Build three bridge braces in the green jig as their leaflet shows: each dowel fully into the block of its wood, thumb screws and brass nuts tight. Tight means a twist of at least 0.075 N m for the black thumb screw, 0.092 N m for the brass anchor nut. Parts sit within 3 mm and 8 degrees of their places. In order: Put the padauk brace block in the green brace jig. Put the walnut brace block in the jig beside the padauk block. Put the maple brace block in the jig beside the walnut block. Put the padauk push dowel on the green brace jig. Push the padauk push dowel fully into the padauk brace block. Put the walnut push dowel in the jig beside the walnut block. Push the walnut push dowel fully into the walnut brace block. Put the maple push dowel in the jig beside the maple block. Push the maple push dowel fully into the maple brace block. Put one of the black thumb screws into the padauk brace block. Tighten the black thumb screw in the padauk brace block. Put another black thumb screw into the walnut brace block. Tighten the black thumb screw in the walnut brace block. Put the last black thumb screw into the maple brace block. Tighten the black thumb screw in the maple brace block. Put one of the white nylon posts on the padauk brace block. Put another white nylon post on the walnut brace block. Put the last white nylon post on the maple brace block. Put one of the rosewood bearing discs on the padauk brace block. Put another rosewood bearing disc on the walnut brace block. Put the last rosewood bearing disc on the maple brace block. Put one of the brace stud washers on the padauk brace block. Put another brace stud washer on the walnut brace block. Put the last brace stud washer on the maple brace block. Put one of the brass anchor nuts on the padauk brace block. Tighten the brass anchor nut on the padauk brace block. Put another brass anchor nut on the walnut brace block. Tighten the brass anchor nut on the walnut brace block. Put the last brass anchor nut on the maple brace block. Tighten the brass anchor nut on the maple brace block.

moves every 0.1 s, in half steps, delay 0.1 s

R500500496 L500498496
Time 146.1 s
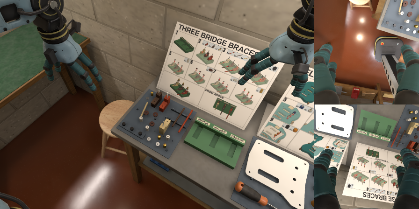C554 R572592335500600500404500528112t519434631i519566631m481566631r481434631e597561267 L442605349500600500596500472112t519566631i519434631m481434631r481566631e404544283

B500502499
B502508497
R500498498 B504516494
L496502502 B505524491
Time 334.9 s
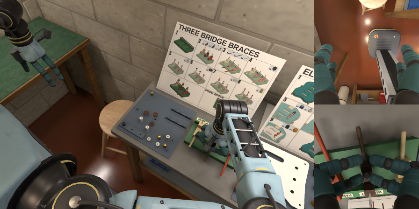C554 R552667324500600499419500558008t519488609i519512609m481512609r481487609e540591252 L401628376500600500585500447112t519566631i519434631m481434631r481566631e331545360

R519500494500372500500m500495500r500505500
R514500497500406500500t500505500i500495500m500495500r500505500
R506500499500458500500t500505500i500495500m500501500r500500501
R498500498500506498500t500501499i500499499m500497498r500503498
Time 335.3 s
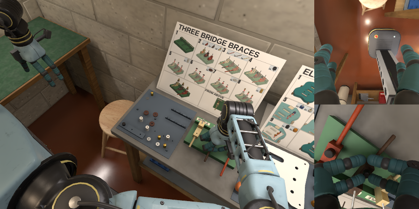C554 R556667323500600500401500487000t519492609i519508609m481510610r481490610e540591252 L401628376500600500585500447112t519566631i519434631m481434631r481566631e331545360

R487500499500564498500t500501498i500498497m500496497r500504497
R482500500500608500500
R476500503500638500500r500504497e500496502
R475500507500650500500t500501499i500498498m500495497r500505497
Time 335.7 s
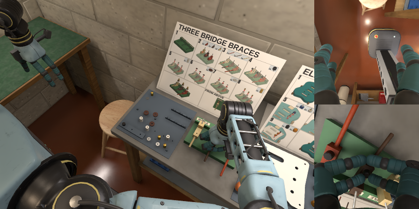C554 R555667323500600500400500509000t519493608i519507608m481510609r481490609e540592251 L401628376500600500585500447112t519566631i519434631m481434631r481566631e331545360

R478500513500654500500t500501499i500497498m500494496r500505496
R481500516500652500500t500502499r500506496
R487500515500628500500t500502498i500496497m500493495r500507495
R492500512500596500500i500496497
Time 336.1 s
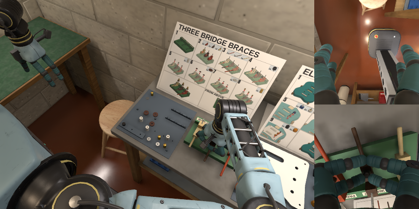C554 R551667325500600499441501581000t519494608i519506608m481510609r481490609e540592253 L401628376500600500585500447112t519566631i519434631m481434631r481566631e332545360

R495500507500558502500t500502498
hold
hold
hold
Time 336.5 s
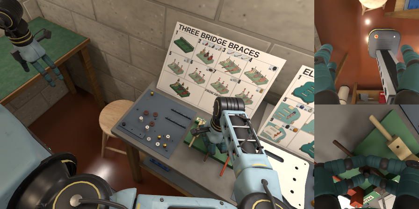C554 R551667327500600499480501598000t519494607i519506607m481510609r481490609e540592254 L401628376500600500585500447112t519566631i519434631m481434631r481566631e332545360

hold
hold
R499500496500486500500t500501499i500497498m500494496r500506496
R500500492500466500500t500498500i500501499m500497497r500503497
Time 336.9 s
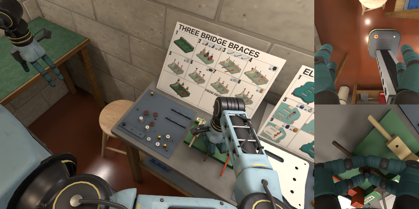C554 R551667327499600500481500598000t519494607i519506607m481510609r481490609e540592254 L401628376500600500585500447112t519566631i519434631m481434631r481566631e332545360

R503500487500424500500t500495501i500505501m500501499r500499499
R508500482500388500500t500494502i500507502m500503500r500497500e500492490
R512500481502362500500i500505502e499490488
R517498482502350500500t500498501
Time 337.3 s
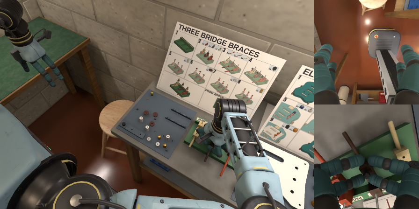C554 R551667325500600499441500581006t519489609i519511608m481511609r481489609e540592253 L401628376500600500585500447112t519566631i519434631m481434631r481566631e332545360

R519498486500346500500
R521498491500348498500t500505500i500495500m500495500r500505500
R520498496500372498500m500495500r500505500
R514500497500406498500t500505500i500495500m500495500r500505500
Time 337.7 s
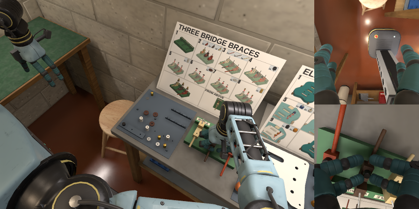C554 R555667323500600500400500508004t519490609i519510609m481511609r481489609e540591251 L401628376500600500585500447112t519566631i519434631m481434631r481566631e332544360

R506500499500456500500t500505500i500495500m500501500r500499500
R498500498500506500500t500501499i500499499m500498498r500503498
R487500499500564500500t500501497i500498497m500495496r500505496
R480500500500610500500t500501498i500498497m500495497r500505497e500498502
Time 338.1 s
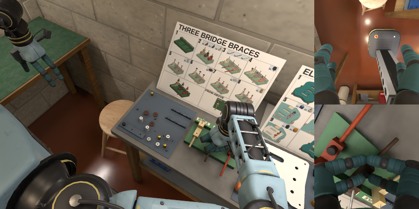C554 R556667323500600500401500486000t519493609i519507609m481510609r481490609e540592251 L401628376500600500585500447112t519566631i519434631m481434631r481566631e332544360

R476500503500638500500e501496506
R477500507500650500500t500501499i500497498m500494497
R478500513500654500500t500502498m500494496r500506496
R483500516500650500500i500496497m500493495r500507495
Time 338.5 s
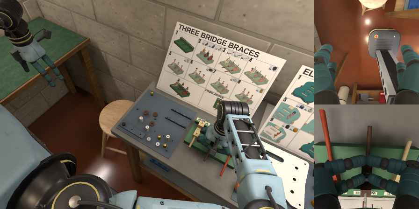C554 R553667324500600500419500558000t519493608i519506608m481510609r481490609e540591251 L401628376500600500585500447112t519566631i519434631m481434631r481566631e332544360

R487500515500628500500i500496497
R492500512500594502500
R495500505500544502500t500500499i500499498m500495496r500505496
R500500498500494500500t500497501i500503501m500499499r500501499
